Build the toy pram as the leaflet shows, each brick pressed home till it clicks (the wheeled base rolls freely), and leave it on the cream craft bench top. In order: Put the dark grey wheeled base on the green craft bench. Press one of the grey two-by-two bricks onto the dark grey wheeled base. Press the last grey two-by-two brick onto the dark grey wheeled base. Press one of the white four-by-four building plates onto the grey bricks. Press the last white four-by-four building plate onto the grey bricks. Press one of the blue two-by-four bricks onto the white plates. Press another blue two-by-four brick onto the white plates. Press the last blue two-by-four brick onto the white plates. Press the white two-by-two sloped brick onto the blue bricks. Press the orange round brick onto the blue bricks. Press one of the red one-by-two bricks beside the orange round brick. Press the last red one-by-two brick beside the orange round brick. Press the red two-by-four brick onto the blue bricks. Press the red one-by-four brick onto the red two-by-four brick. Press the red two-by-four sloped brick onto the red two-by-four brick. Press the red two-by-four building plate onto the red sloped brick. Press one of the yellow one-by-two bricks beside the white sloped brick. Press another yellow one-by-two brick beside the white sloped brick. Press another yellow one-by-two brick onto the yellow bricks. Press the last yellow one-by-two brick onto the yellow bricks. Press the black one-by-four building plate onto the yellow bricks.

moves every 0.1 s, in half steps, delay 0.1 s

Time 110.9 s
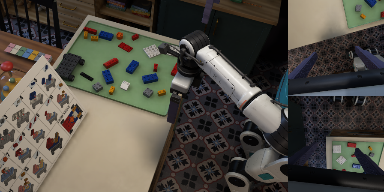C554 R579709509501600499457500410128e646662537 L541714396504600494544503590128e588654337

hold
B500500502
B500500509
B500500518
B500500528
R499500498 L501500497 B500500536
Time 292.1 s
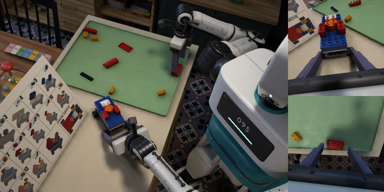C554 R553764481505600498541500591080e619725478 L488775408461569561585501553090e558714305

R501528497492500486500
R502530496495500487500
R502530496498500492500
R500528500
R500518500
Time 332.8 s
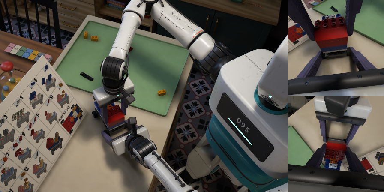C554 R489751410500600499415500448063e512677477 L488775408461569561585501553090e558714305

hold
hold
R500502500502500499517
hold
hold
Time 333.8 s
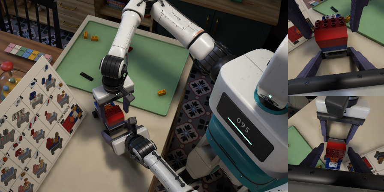C554 R489749410501600499415501448080e512675477 L488775408461569561585501553090e558714305

R504478588500526500500
R505502602500530500500
R504518607502532499500
R504524612502532499500
R506526611503532501500e570610528
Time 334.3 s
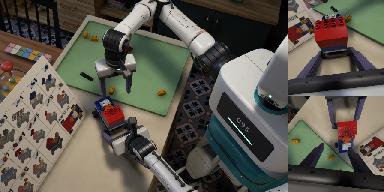C554 R490743429500600498406500466080e526695492 L488775408461569561585501553090e558714305

R507528610503532501500e574576523
R509528609503532498500e573542521
R507526610503532498500e573524521
R506524611504532500500e565518515
R506524608504532500500
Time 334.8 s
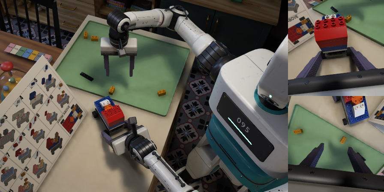C554 R493750461500600497400500499080e547715499 L488775408461569561585501553090e558714305

R506524608503532501500
R507524610503532501500
R508524611504532500500
R508524611504532500500
R508524611503532501500
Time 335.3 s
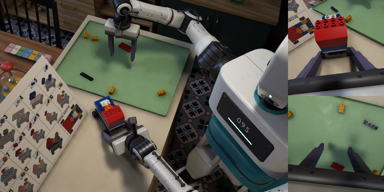C554 R495756486500600497403501526080e560722500 L488775408461569561585501553090e558714305

R507522610503532501500
R507520601503528501500
R504516581504522500500
R502512555504516500500
R498504524
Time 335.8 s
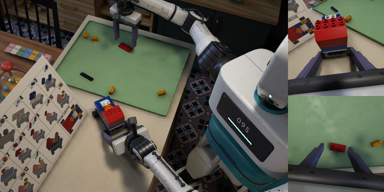C554 R498763515500600498415501553080e564722500 L488775408461569561585501553090e558714305

hold
hold
hold
R501500502
R501508502
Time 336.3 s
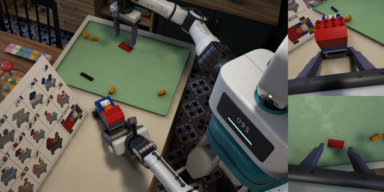C554 R498763518500600499417500556080e564721500 L488775408461569561585501553090e558714305

R500524500
R499538498498500501500
R499544498
R501540497
R500530500
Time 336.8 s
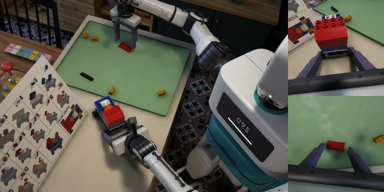C554 R498769518500600499417500556080e565723499 L488775408461569561585501553090e558714305

R500518500
R500508500
hold
hold
hold
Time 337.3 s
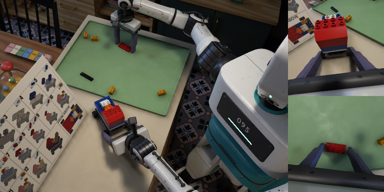C554 R498775517499600499417500556080e566724499 L488775408461569561585501553090e558714305

R500500500500500500460
R500500500500500500460
R500500500500500500460
hold
hold
R500500500500500500460
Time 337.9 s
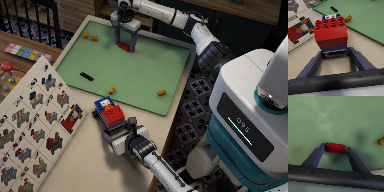C554 R498775518499600499417500556074e566724499 L488775408461569561585501553090e558714305

R500500500500500500490
R500500500500500500490
R500484500500500500490
R502458499
R501434486500496500500
R498422466500490500500
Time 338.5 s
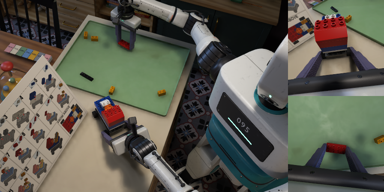C554 R498769517499600499417500556063e566723499 L488775408461569561585501553090e558714305

R497428441502482499500
R495446417499474498500
R493464402499470498500e483486503
R492480393499468498500e480488502
R492488389497466499500e475488501
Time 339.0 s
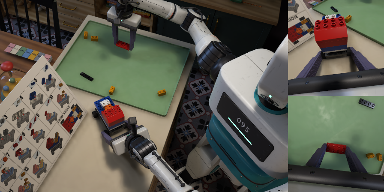C554 R496754500499600500408499540063e562720501 L488775408461569561585501553090e558714305

R488490386497466499500
R488488386497466499500
R489488388497466499500
R493488390497466499500
R493488390497466499500
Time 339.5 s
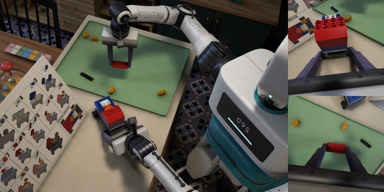C554 R493750468500600500400500505063e552715500 L488775408461569561585501553090e558714305

R492486389497466499500
R489486388497468499500
R490486390497468499500
R492486389496466500500
R491484387496466500500
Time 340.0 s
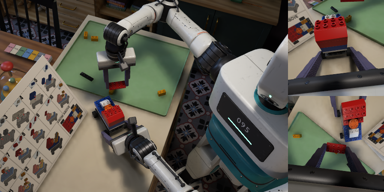C554 R490747439501600500403501474063e533701496 L488775408461569561585501553090e558714305

R489484388497468499500
R489486399498470501500
R491492419497476502500e458434449
R494496448496486500500e476460468
R496496477497494499500
